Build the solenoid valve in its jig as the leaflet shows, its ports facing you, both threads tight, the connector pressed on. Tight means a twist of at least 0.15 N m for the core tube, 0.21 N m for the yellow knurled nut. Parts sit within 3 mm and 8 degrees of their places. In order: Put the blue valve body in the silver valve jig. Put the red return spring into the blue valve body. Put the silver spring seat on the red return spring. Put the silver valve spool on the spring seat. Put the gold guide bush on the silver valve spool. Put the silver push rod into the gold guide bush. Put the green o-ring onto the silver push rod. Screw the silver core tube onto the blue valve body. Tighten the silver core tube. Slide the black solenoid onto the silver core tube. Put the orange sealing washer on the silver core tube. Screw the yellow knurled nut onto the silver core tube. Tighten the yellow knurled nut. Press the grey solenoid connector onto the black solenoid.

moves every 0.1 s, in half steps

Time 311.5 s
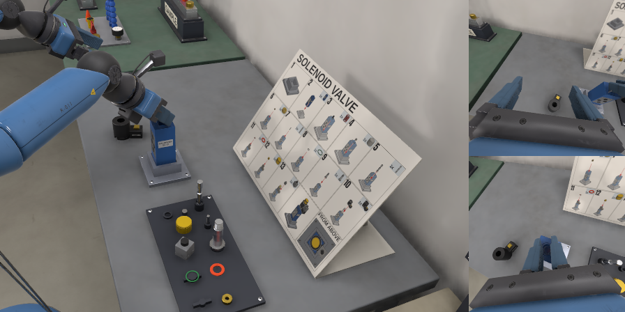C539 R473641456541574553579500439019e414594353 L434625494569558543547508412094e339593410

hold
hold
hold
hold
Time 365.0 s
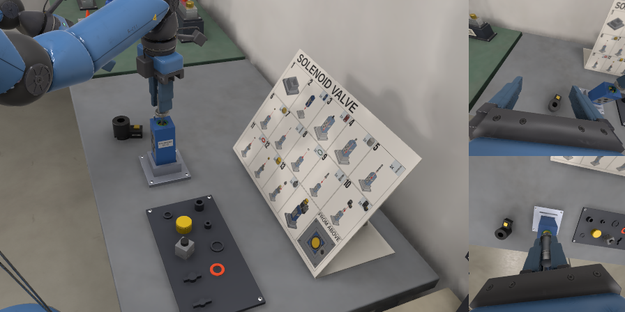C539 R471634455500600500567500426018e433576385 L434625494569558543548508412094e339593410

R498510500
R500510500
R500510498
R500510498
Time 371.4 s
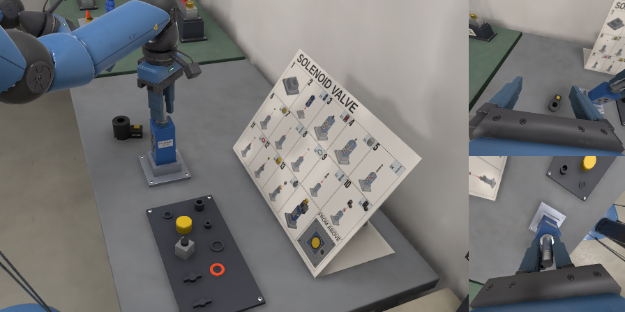C539 R471639455500600500463500407027e433575385 L433625494569558543548508412094e339593410

R498500498500390500500
R498500500502390500500
R500498500502392500500
R500498500500392500500
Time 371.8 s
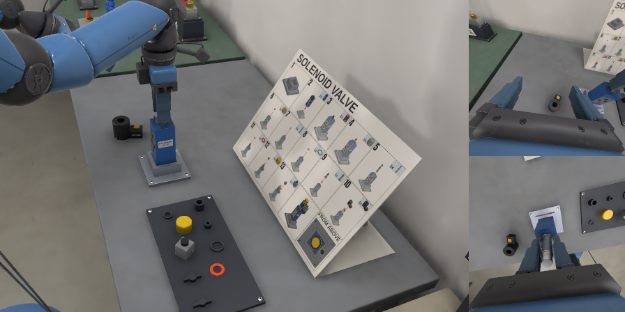C539 R471639455500600500544500410027e433576385 L433625494569558543548508412094e339593410

R500500500500398500500
R500500500500436500500
hold
hold
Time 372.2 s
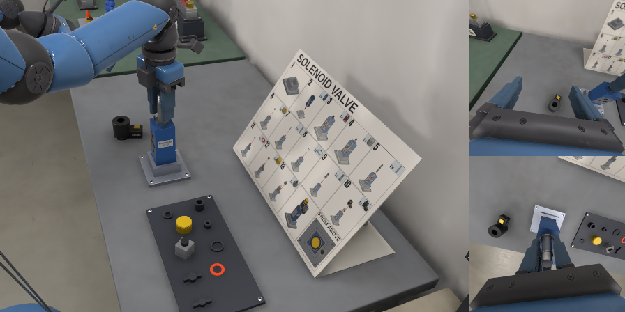C539 R471639455500600500575500434027e433576385 L433625494569558543548508412094e339593410

R500500500500500500472
hold
hold
hold
hold
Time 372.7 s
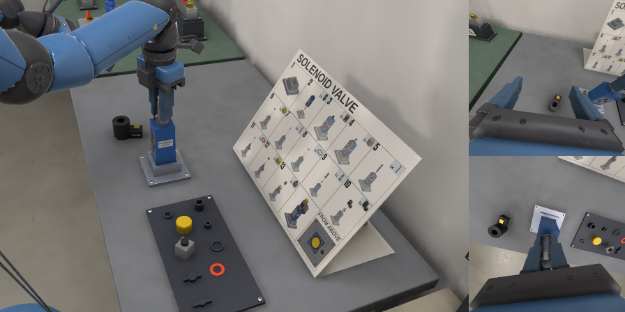C539 R471639455500600500575500434018e433575385 L433625494569558543548508412094e339593410

hold
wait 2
R500498500500546500500
R500498500500594500500
R500498500500608500500
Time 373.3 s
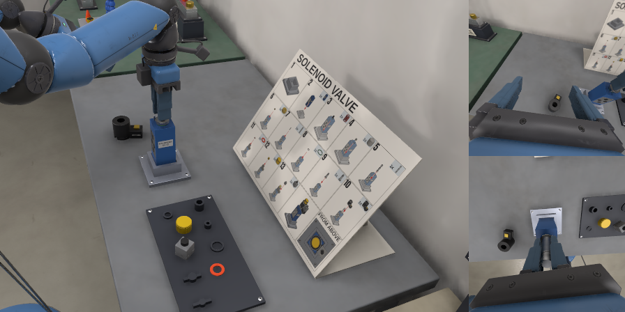C539 R471639455500600500538500408018e433576385 L434625494569558543548508412094e339593410

R500498500500608500500
R500498500500610500500
R500498500500610500500
R500498500500610500500
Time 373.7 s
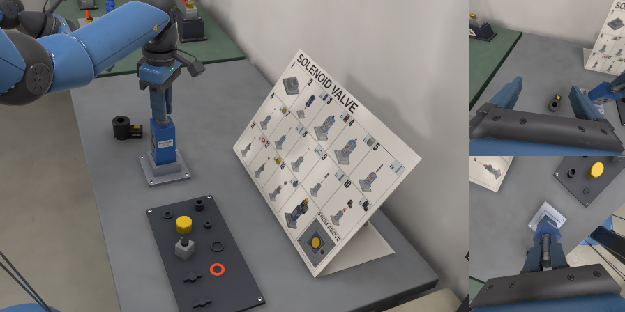C539 R471639455500600500458500409018e433576385 L433625494569558543548508412094e339593410

R500498500500610500500
R500498500500608500500
R500498500500608500500
R500498500500610500500
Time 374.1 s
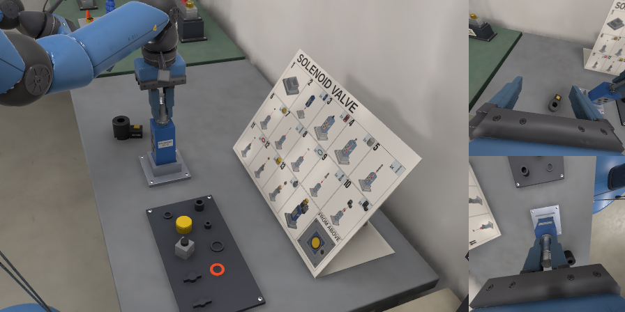C539 R471639455500600500405500470018e433576385 L433625494569558543548508412094e339593410

R500498500498610500500
R500498500498610500500
R500498500500608500500
R500498500500608500500
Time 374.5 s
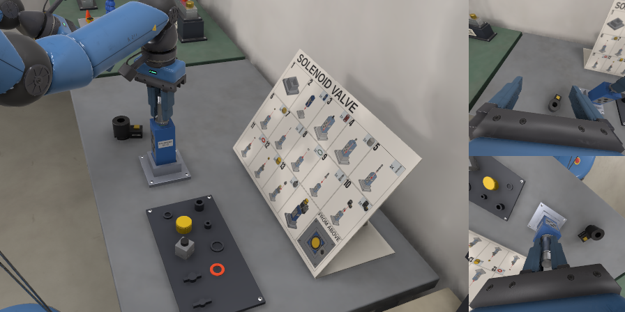C539 R471639455500600500414500550018e433576385 L433625494569558543548508412094e339593410

R500498500498610500500
R500498500500610500500
R500498500500608500500
R500498500500608500500
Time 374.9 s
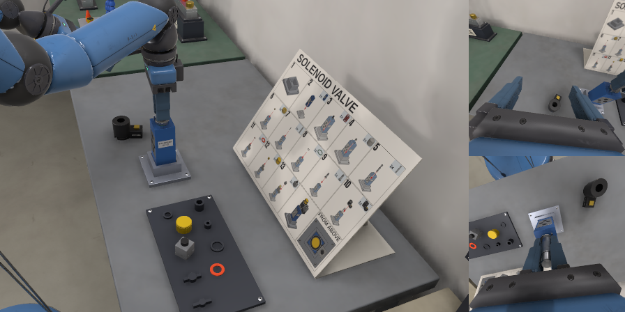C539 R471639455500600500479500598018e433576385 L433625494569558543548508412094e339593410

R500498500500610500500
R500498500500610502500
R500498500500610500500
R500498500500610500500
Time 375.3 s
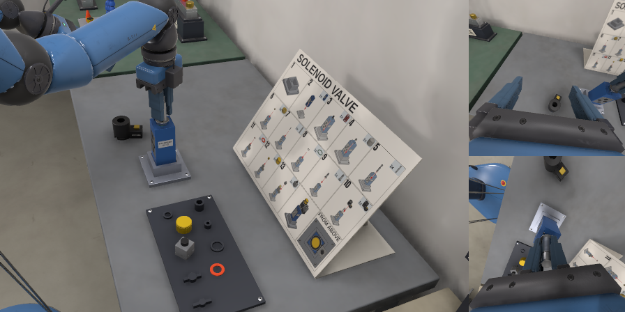C539 R471639455500600500559500581018e433576385 L433625494569558543548508412094e339593410

R500498500500608500500
R500498500500608500500
R500498500500610500500
R500498500500610500500
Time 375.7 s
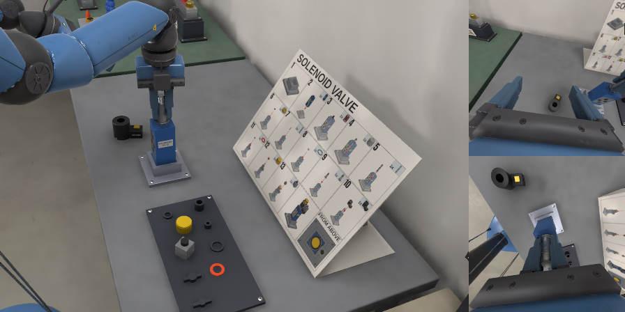C539 R471639455500600500599500511018e433576385 L434625494569558543548508412094e339593410

R500498500500602500510
R500498500500564500509
hold
hold
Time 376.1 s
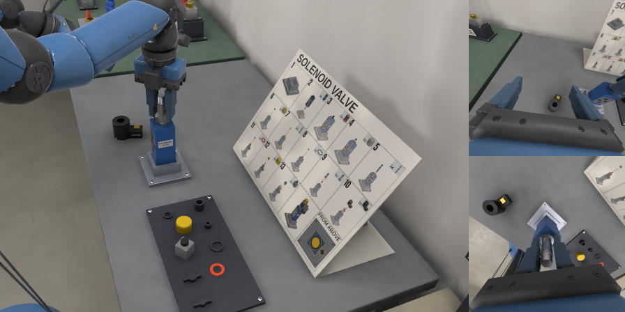C539 R471639455500600500596500473028e433575385 L433625494569558543548508412094e339593410

R500500498500492500500
R500502498500454500500
R500502498500412500500
R498500500500394500500
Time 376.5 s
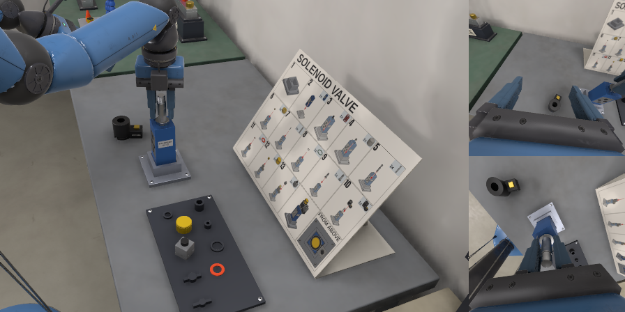C539 R471639455500600500598500517027e433576385 L433625494569558543548508412094e339593410

R498498500500390500500
R500498500500390500500
R500500498500392500500
R500500500500392500500
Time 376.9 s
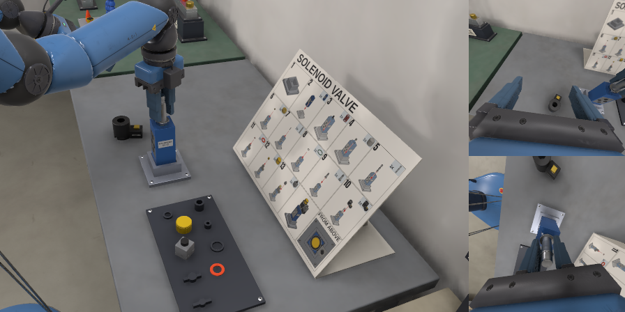C539 R471639455500600500554500584027e433576385 L433625494569558543548508412094e339593410

R500500500500390500500
R500498500500390500500
R500500500500392500500
R500500500500392500500
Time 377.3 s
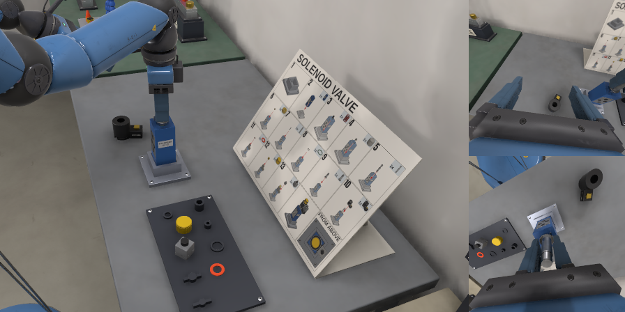C539 R471639455500600500474500596027e433576385 L433625494569558543548508412094e339593410

R500498500498390500500
R500498498498392500500
R500500500500392500500
R500500500500390500500
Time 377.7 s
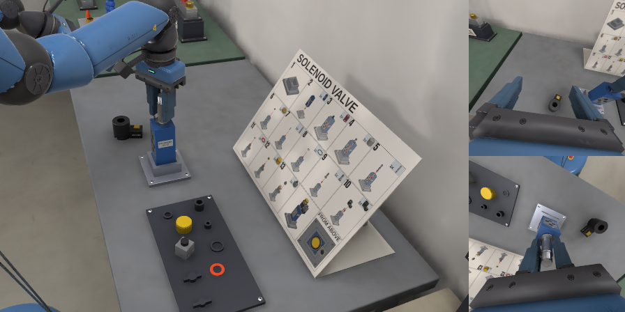C539 R471639455500600500411500545027e433576385 L433625494569558543548508412094e339593410

R500500500500390500500
R500500498500392500500
R500500498500392500500
R500500500500390500500
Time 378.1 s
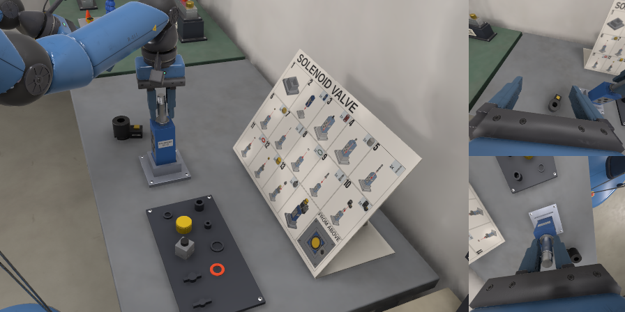C539 R471639455500600500406500465027e433576385 L433625494569558543548508412094e339593410

R500498500500390500500
R500498500500390500500
R498500500500392500500
R500500500500392500500
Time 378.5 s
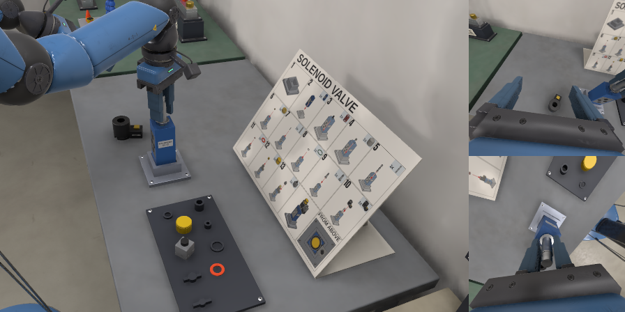C539 R471639455500600500463500407027e433576385 L433625494569558543548508412094e339593410

R500500500500390500500
R500500500500390500500
R500500500500392500500
R500498500500392500500
